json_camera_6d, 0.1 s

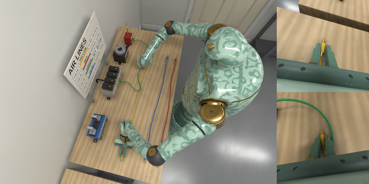R 70 -290 1370, 17 -34 92, 98 17 -11, 13. L -103 405 1060, -16 94 29, -97 -20 10, 13. Base. Camera 1147, -4 -41 -91
{"right": {"position": [0.070, -0.290, 1.370], "rotation": [0.114, -0.924, -0.364, 0.979, 0.166, -0.115], "gripper": 0.013}, "left": {"position": [-0.103, 0.405, 1.060], "rotation": [-0.155, 0.262, -0.953, -0.975, -0.196, 0.104], "gripper": 0.013}, "base": [0.000, 0.000, 0.000]}

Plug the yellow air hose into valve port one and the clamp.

{"right": {"position": [0.068, -0.294, 1.359], "rotation": [0.103, -0.927, -0.360, 0.982, 0.153, -0.113], "gripper": 0.000}, "left": {"position": [-0.106, 0.398, 1.049], "rotation": [-0.155, 0.262, -0.953, -0.975, -0.196, 0.104], "gripper": 0.000}, "base": [0.000, 0.000, -0.001]}
